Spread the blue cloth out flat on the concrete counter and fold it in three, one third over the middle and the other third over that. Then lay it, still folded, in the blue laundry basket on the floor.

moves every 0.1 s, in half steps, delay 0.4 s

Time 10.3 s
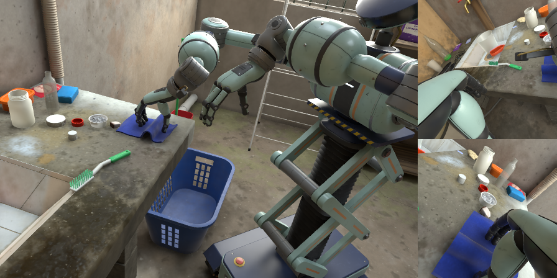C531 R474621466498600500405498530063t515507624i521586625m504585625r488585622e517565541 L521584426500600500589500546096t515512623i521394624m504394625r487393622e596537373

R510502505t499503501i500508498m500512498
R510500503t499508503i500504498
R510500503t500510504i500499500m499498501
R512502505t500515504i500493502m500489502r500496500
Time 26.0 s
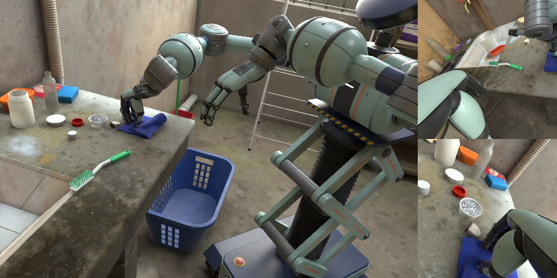C531 R458620468501600499424502565017t515531623i521561624m504565624r487562622e516567528 L521584426500600500589500546096t515512623i521394624m504394625r487393622e596538373

R510508497t499473502i500523501m500517501
R508508497t499475501i500519500m500515501r500511499
R508508497t500479500i500514500m500515501
R508508499t500481499i500511499m500513500
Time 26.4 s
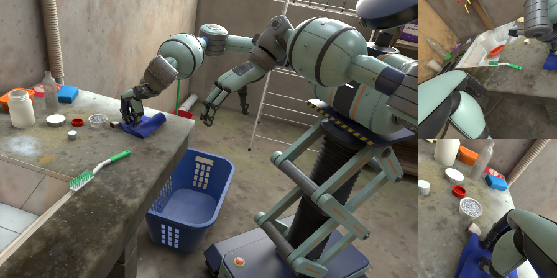C531 R458620468501600499424502565021t516532623i521566625m504570624r487570622e516568528 L521584426500600500589500546096t515512623i521394624m504394625r487393622e596538373

R510508497t501485499m500511500r500502500
R508508499
R508508499t500501501i500497501m500501501r500498500
R508506499t500512501i500491501m500496501r500496500
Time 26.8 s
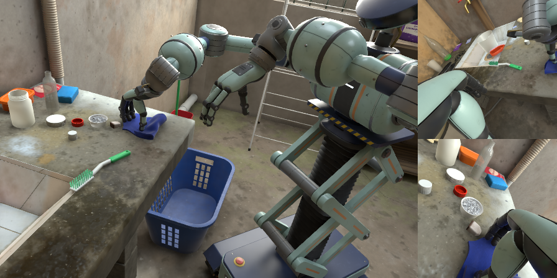C531 R459620467501600499424502565059t515510624i521587625m504582625r487583622e516568528 L521584426500600500589500546096t515512623i521394624m504394625r487393622e596538373

R508504497t501518501i500488501m500494501
Rt501516500i500490500
Rt501514499i500492500m500494500r500497500
R504506502t500508499i500494500m500494500r500494500
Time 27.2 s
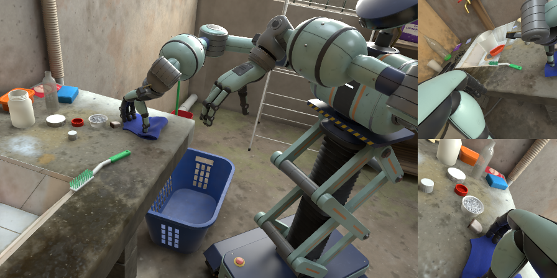C531 R460620467501600499424501565069t515504624i521590625m504586624r487583622e516568528 L521584426500600500589500546096t515512623i521394624m504394625r487393622e596538373

Rt500504500m500494500r500493500
Ri500497500m500495500r500493500
Rr500494500
Rt499500500i500498500m500497500r500495500
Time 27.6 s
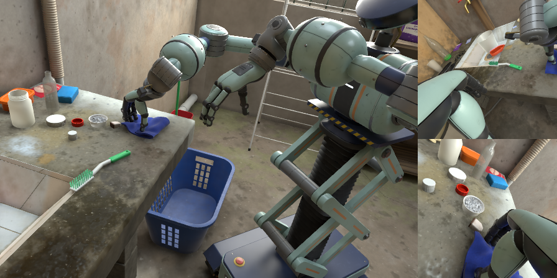C531 R461620466501600499424502565045t515519624i521578625m504579625r487579622e516568527 L521584426500600500589500546096t515512623i521394624m504394625r487393622e596538373

hold
R502496502500500500500t500499500i500499500
R504486502t500497500i500502500m500502501r500504500
R506474504500496500500t500494500i500505500m499506501r500509500
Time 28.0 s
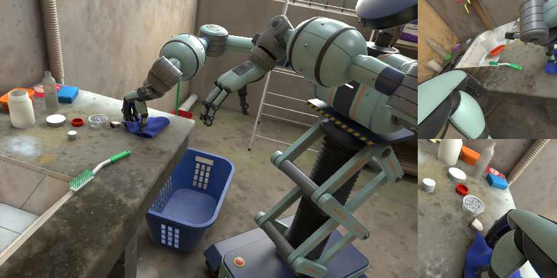C531 R461620466501600499424502565039t515521624i521575625m504574625r487571622e516568527 L521584426500600500589500546096t515512623i521394624m504394625r487393622e596538373

R509454507500488500500t500494500i500506500m500508500r500511500
R515444513500480500500t500495500r500508500
R520452520500472502500m500503500
R522464524502468502500i500501500
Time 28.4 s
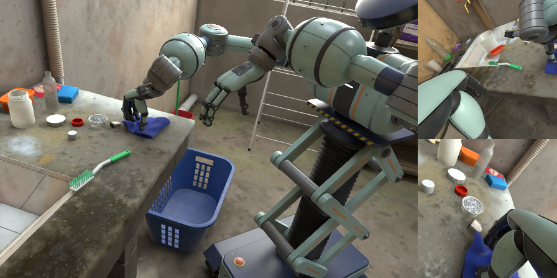C531 R461619466501600499424502565040t515519624i521575625m504573625r487571622e516567527 L521584426500600500589500546096t515512623i521394624m504394625r487393622e596538373

R522470524502466502500
R520474520500468500500
R517480515500476500500e504496522
R511488511500486500500e502496506
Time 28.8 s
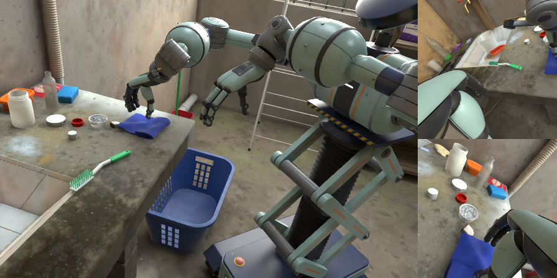C531 R464609469501600499414501552051t515513624i521580625m504580625r487580622e516563534 L521584426500600500589500546096t515512623i521394624m504394625r487393622e596538373

hold
hold
hold
R494506503t500503500i500497500m500497500r500497500
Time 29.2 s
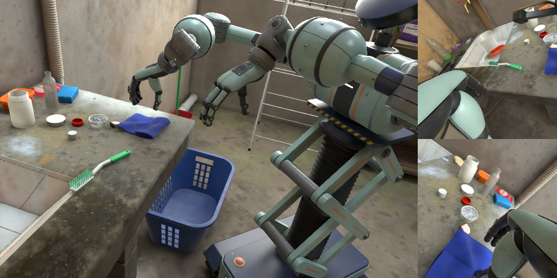C531 R467605473500600500406500534052t515513624i521580625m504580625r487580622e518561544 L521584426500600500589500546096t515512623i521394624m504394625r487393622e596538373

R481514507t500505500i500495500m500495500r500495500
R467524509t500505500i500495500m500495500r500495500
R457532511t500505500i500495500m500495500r500495500
R455538512500502500500t500504500i500496500m500496500r500496500
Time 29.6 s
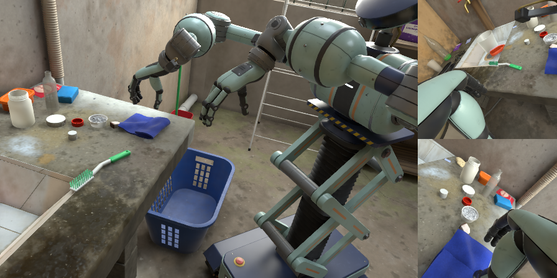C531 R467605473500600500405500533052t515513624i521580625m504580625r487580622e518560546 L521584426500600500589500546096t515512623i521394624m504394625r487393622e596538373

R461540513t500504500
R473540508i500498500
R488540505500500502500t499500500
R498534502t500501500i500499500m500499500
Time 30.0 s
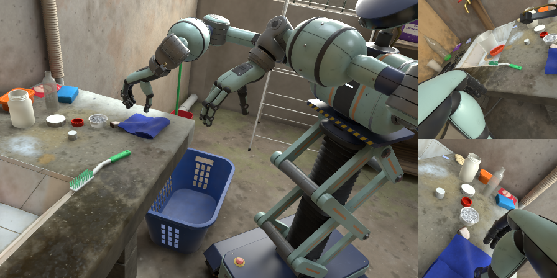C531 R460609474501600500405501533042t515518624i521575625m504575625r487575622e518563545 L521584426500600500589500546096t515512623i521394624m504394625r487393622e596538373

R502526502i500501500
R504512502
R504506502
Rm500501500
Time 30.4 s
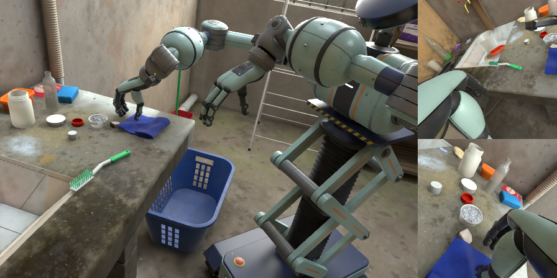C531 R454619476501600500406501534036t515521624i521571625m504572625r487572622e517567543 L521584426500600500589500546096t515512623i521394624m504394625r487393622e596538373

Ri500499500
Rt500501500i500498500m500498500r500498500
R506506500t500504500i500495500m500495500r500495500
R508506501i500495500m500495500r500495500
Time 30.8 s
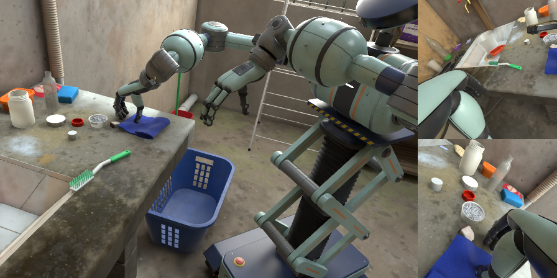C531 R454621476500600500406500534035t515522624i521572625m504571625r487572622e517569543 L521584426500600500589500546096t515512623i521394624m504394625r487393622e596538373

R508504501t500504500i500495500m500495500r500494500
R508504501t500504500i500495500m500495500r500494500
R508504501i500495500m500495500r500494500
R508504501t500503500i500495500m500495500r500494500
R508504501t500503501i500495500m500495500r500494500
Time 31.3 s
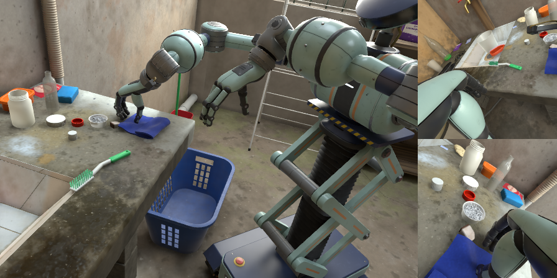C531 R454621476500600500406501534031t515523624i521569625m504569625r487569622e517569543 L521584426500600500589500546096t515512623i521394624m504394625r487393622e596538373

R510504499t500503501i500495500m500495500r500494500
R510504499t500504501i500494500m500495500r500494500
R510506501t500505500i500494500m500494500r500494500
R510506501t500505500i500494500m500494500r500494500
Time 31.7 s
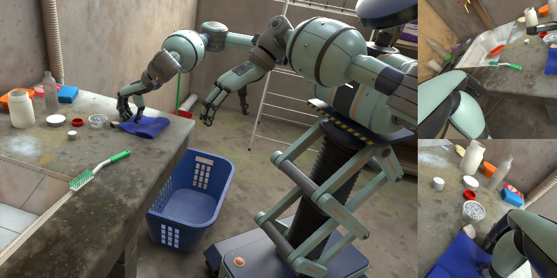C531 R455621475500600500406500534021t515527624i521563625m504563625r487562622e517569544 L521584426500600500589500546096t515512623i521394624m504394625r487393622e596538373

R510506501t500505500i500493500m500494500r500494500
R508504499t500505500i500492499m500494500r500494499
R508506499t500506499m500494499
R508506499m500497498
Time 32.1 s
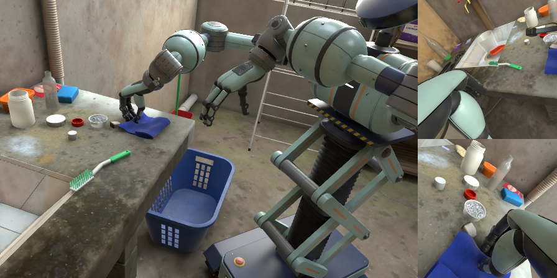C531 R456621475500600500406500534009t515533625i521557626m504556626r487554622e517569544 L521584426500600500589500546096t515512623i521394624m504394625r487393622e596538373

Rt501513496i499491497m500495497
Rt502518494i499488495m501494496
Rt502519494m501493497
hold
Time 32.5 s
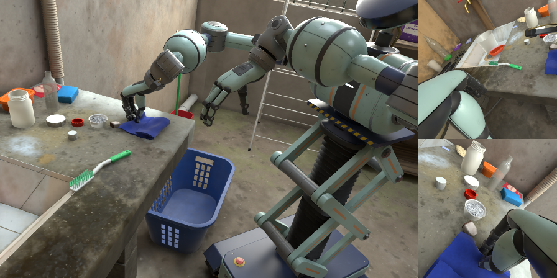C531 R457620474500600500406500534003t515534625i521553626m504551627r487547621e517569544 L521584426500600500589500546096t515512623i521394624m504394625r487393622e596538373

R504506502
R502498502500500500500
R502492502
R506486500
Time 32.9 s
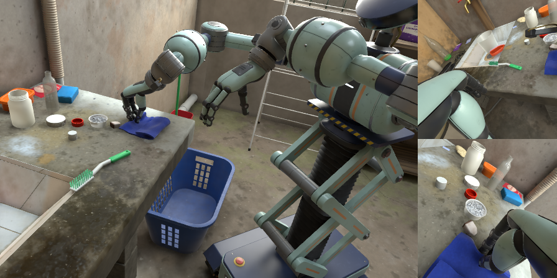C531 R458620474500600500406500534001t515536625i522552626m504552627r487547621e517569544 L521584426500600500589500546096t515512623i521394624m504394625r487393622e596538373

R512472499500500498500
R520462496
R529462490
R537472487
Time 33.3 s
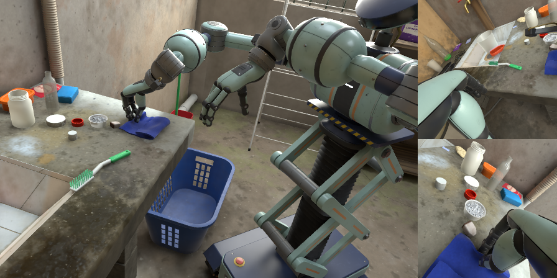C531 R457620474500600500406500534001t515537625i522552626m504553627r487547621e517568544 L521584426500600500589500546096t515512623i521394624m504394625r487393622e596538373

R543486485
R545496486
R545508488
R539518489
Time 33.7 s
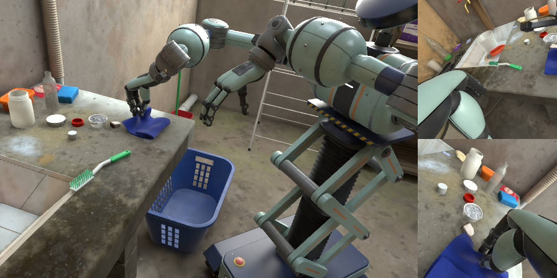C531 R462613473500600500406500534001t515537625i522552626m504553627r487547621e517566544 L521584426500600500589500546096t515512623i521394624m504394625r487393622e596538373

R525522494
R510518497
Re497504484
hold
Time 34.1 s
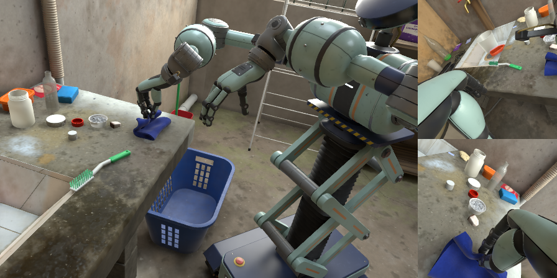C531 R470613470500600500406500534001t515537625i522552626m504553627r487547621e517566544 L521584426500600500589500546096t515512623i521394624m504394625r487393622e596538373

R502498502
hold
hold
hold
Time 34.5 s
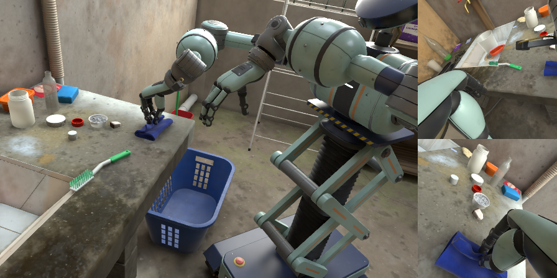C531 R472617469500600500406500534001t515536625i522552626m504553627r487547621e517567543 L521584426500600500589500546096t515512623i521394624m504394625r487393622e596538373

R508498501t502517494r500501500
R510498499t501510496i498495498m500498497r500506501
R512498497t501496499i499511501m500509498r499513501
R512498495t500487500i499517500m500516499r500522501
R512498497t501485500i499518499m500514499r500516500
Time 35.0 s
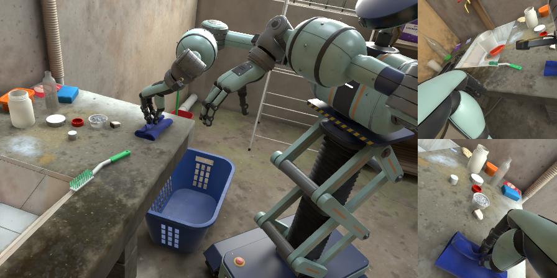C531 R472617469501600500406500534001t515536625i522552626m504553627r487547621e517567543 L521584426500600500589500546096t515512623i521394624m504394625r487393622e596538373

R512498497m500512500r501509499
R512498499t500495500r501506499
R514498497i500501500m500503500
R516496497
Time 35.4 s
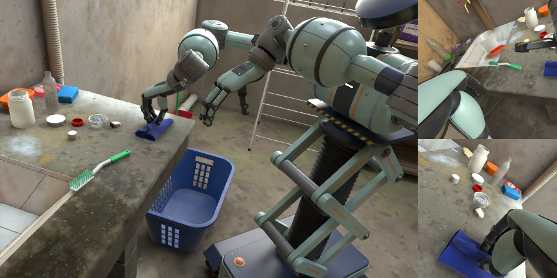C531 R474617469500600500406500534018t515530624i521563626m504564626r487563622e517567543 L521584426500600500589500546096t515512623i521394624m504394625r487393622e596538373

R518490495500498500500
R520478498500490500500
R520468502500482500500
R509464511500472500500
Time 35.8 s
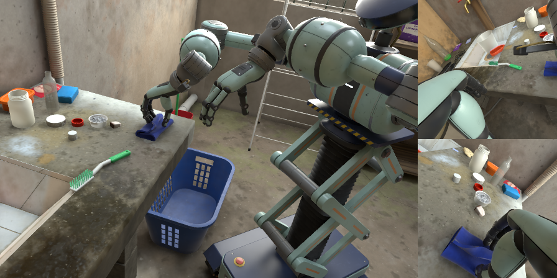C531 R476617468500600500406500534035t515522624i521572625m504572625r488571621e517567542 L521584426500600500589500546096t515512623i521394624m504394625r487393622e596538373

R497464516500468500500
R488466521500466500500e508488529
R488468521500466500500
R488468521498466500500
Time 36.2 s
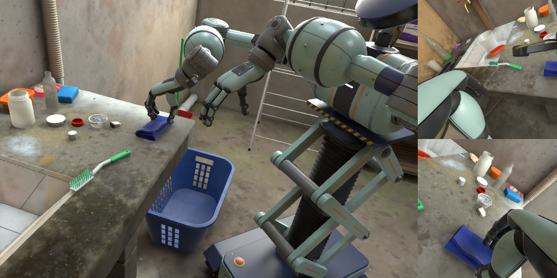C531 R480612468500600501403500525035t515522625i521571625m504572625r488572621e517566544 L521584426500600500589500546096t515512623i521394624m504394625r487393622e596538373

R488468519498466502500
R491472517500472502500
R493480513500480500500
R497488508500490500500
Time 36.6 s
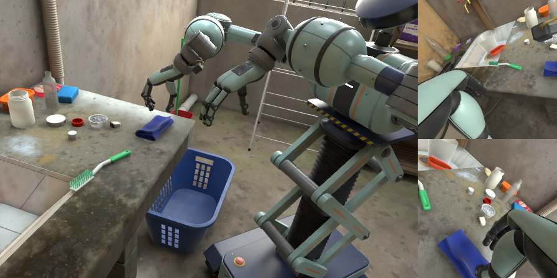C531 R477606471500600501400500501034t515522625i521571625m504572625r488572621e520563553 L521584426500600500589500546096t515512623i521394624m504394625r487393622e596538373

hold
hold
hold
R502502498500492500500t500497500i500503500m500503500r500503500
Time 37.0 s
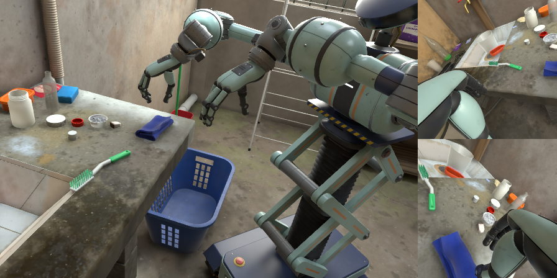C531 R475601474500600501402500482034t515522625i521571625m504572625r488572621e522562560 L521584426500600500589500546096t515512623i521394624m504394625r487393622e596538373

R504504496500482500500t500495500i500506500m500505500r500506500
R504508496500472500500m500505500
R504510494500466500500
R505512492500462500500
R503512492498460500500
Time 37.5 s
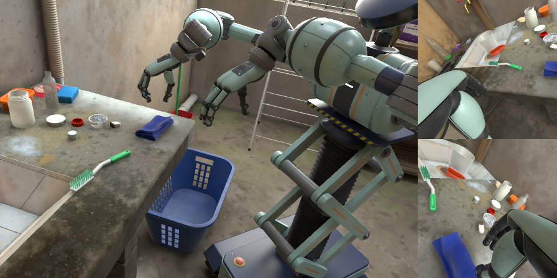C531 R475601474500600501402500480035t515522625i521572625m504572625r488572621e522562560 L521584426500600500589500546096t515512623i521394624m504394625r487393622e596538373

R503512492498460500500e498510498
R505512492500460500500e497510494
R505510492500462500500e495508490
R505512492500462500500
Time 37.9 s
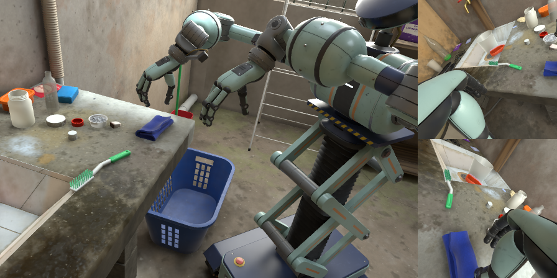C531 R475603473500600501409500458045t515517625i521577625m504577625r488578621e523564563 L521584426500600500589500546096t515512623i521394624m504394625r487393622e596538373

R503512492498462500500
R503516492498460500500
R505520492500460500500
R505522492500462502500
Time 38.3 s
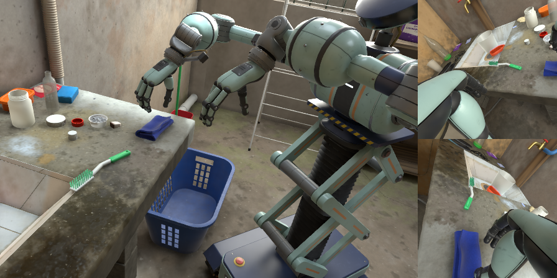C531 R476606471500600501425501434045t515517625i521577625m504577625r488578621e524566565 L521584426500600500589500546096t515512623i521394624m504394625r487393622e596538373

R505534492500466502500
R504544494500472500500
R504546498500484500500
R502536500500494500500
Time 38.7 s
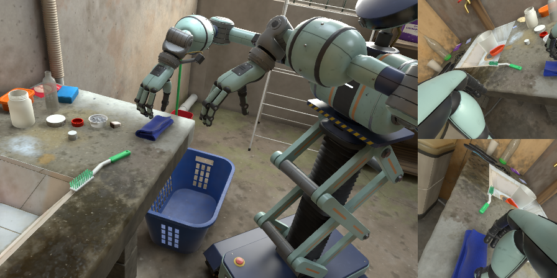C531 R476610469500600501447501415045t515517625i521577625m504577625r488578621e524568565 L521584426500600500589500546096t515512623i521394624m504394625r487393622e596538373

R504520500
hold
hold
Ri501500500
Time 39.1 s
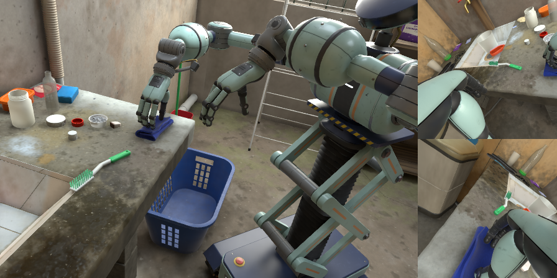C531 R476617467500600501464501407045t515517625i521577625m504577625r488578621e523572564 L521584426500600500589500546096t515512623i521394624m504394625r487393622e596538373

R504508502t500504500i501499500m500499500r500499500
Rt500507500i500495500m500496500r500496500
Rt500506500
Rt500505500m500496500r500495500
Rt500505500i500495500m500496500r500496500
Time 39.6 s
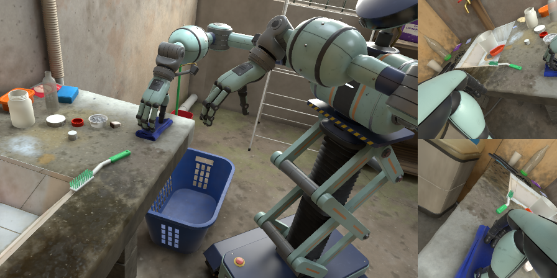C531 R476619467500600500465500406045t515516624i521577625m504576625r488578621e523573564 L521584426500600500589500546096t515512623i521394624m504394625r487393622e596538373

R504506502m500496500r500496500
Rt500505500i500495500m500496501r500496500
Rt500506500i500495500m500496501r500496500
Rt501506499i500495500m500496500r500496500
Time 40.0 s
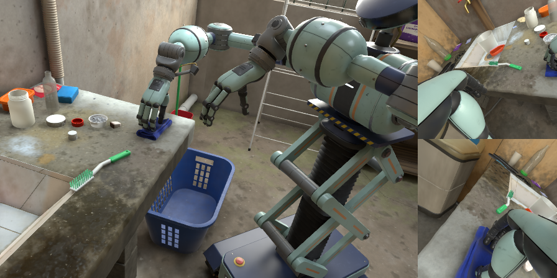C531 R476619467499600500465500406037t515520625i521573625m504573625r488573621e523573564 L521584426500600500589500546096t515512623i521394624m504394625r487393622e596538373

Rt501507500i500494500m500494500r500496500
Rt501507500i500494500m500494500r500496500
Ri500494500r500496500
Rt500507499i500493499m500494499r500496500
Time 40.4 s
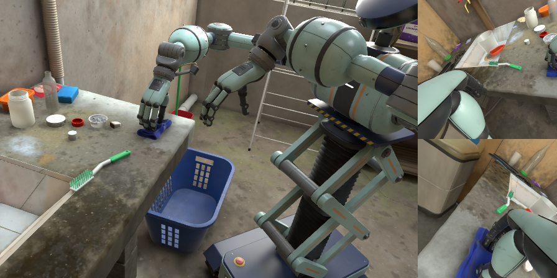C531 R476619467500600500465500406030t514524625i521568626m504568626r488568621e523573564 L521584426500600500589500546096t515512623i521394624m504394625r487393622e596538373

Rt500509499i500493499m500494499r500496500
Ri500493500m500494500r500496500
Rt500503499i500494500m500495500r500496500
Ri500493500m500494500r500496500
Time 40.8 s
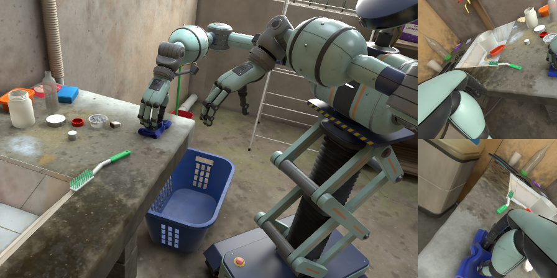C531 R476619467499600500465500406021t515527625i521563626m504563626r488563621e523573564 L521584426500600500589500546096t515512623i521394624m504394625r487393622e596538373

Ri500491499m500493499r500496500
Ri500491498m500493499r500496500
Ri500496499m500493499r500496500
Rm500493499r500496500
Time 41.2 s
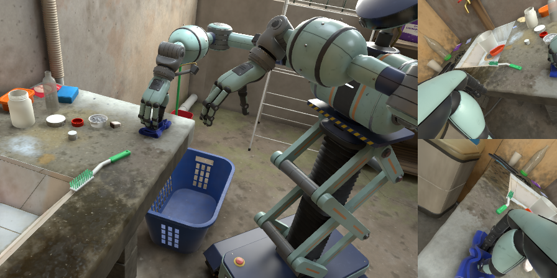C531 R476619467499600500465500406014t515530625i521558627m504558626r488558621e523573564 L521584426500600500589500546096t515512623i521394624m504394625r487393622e596538373

Ri500497499m500495499r500495500
Rt501510498i500493498m501496498r500494500
Rt501516496i499490497m501495497
Rt502520494i499488495m501494496
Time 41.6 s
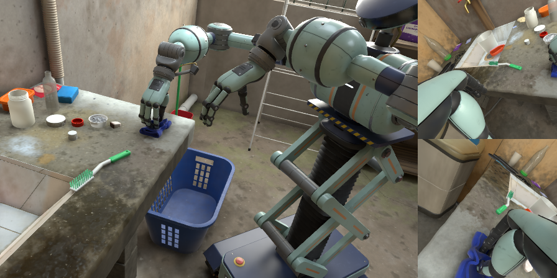C531 R476619467499600500465500406011t515527625i521554626m504553627r488554621e523573564 L521584426500600500589500546096t515512623i521394624m504394625r487393622e596538373

Rt501519495
Ri499489496m500494497
hold
hold
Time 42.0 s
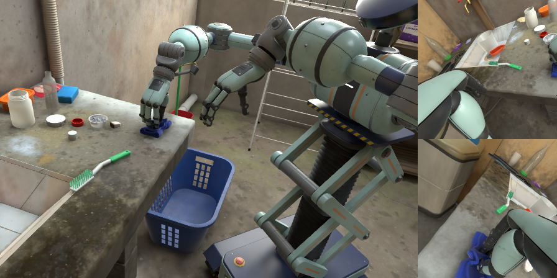C531 R476619467499600500465500406008t515530625i521552626m504552626r488548622e523573564 L521584426500600500589500546096t515512623i521394624m504394625r487393622e596538373

Rt501518495i499488496m501493497
hold
R502496502500500500500
R504480502500504500500i498489496m501493497
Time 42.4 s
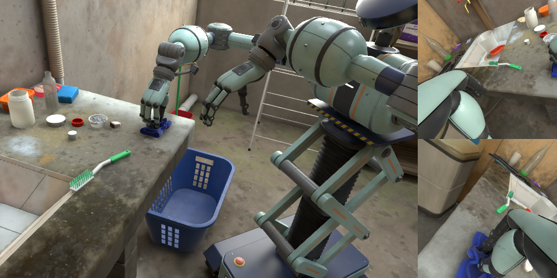C531 R476619467499600500465500406006t516531625i521552626m503552626r488548622e523573564 L521584426500600500589500546096t515512623i521394624m504394625r487393622e596538373

R504458504500508500500t500519494
R507428515500512500500
R510408529500518500500
R519420562500526498500
R525446590500532498500
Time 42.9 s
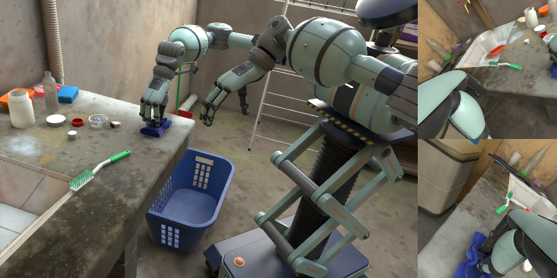C531 R476618467500600500464500407005t516530625i523550626m504551626r488547622e523573564 L521584426500600500589500546096t515512623i521394624m504394625r487393622e596538373

R529472609500536498500
R529486613500534498500
R529494613500532498500
R529498613502532498500
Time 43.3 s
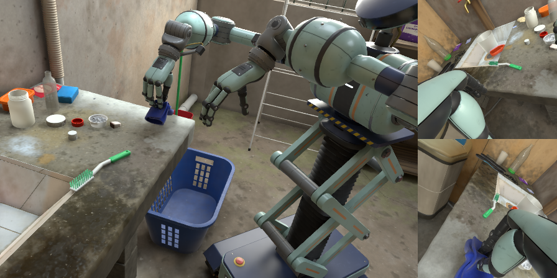C531 R477604471500600501455500411005t516530625i523550626m505551626r488547622e526567569 L521584426500600500589500546096t515512623i521394624m504394625r487393622e596538373

R531500613502534498500
R531502613502534500500
R531510613500534500500
R529522609500536498500
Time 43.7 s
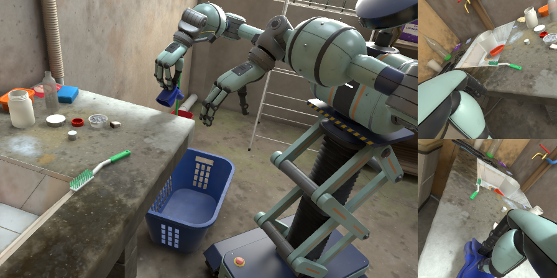C531 R484599496501600500432501426005t514530625i523550626m505551626r488548622e539567587 L521584426500600500589500546096t515512623i521394624m504394625r487393622e596538373

R526544600500536498500
R523564590502536498500e554512526 Le494508502
R520582574502534498500
R518594556502532498500
